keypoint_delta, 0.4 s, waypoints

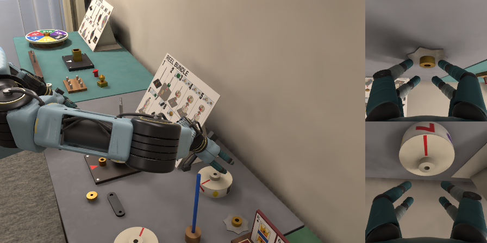R 151 662 827, 56 73 39, -57 0 82, 55, tips 18 -36 131, 19 36 131, -19 35 131, -19 -35 131. L -431 740 1220, 56 73 39, -57 0 82, 47, tips 18 30 130, 19 -33 131, -19 -19 128, -19 20 128. Base. Camera 768, 3 53 85, 100 -5 0

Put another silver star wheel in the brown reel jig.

R500500500t500500500i500500500m500500500r500501500 L498500503497500503503500495t501507501i500503500m500490503r500511503 B500500500
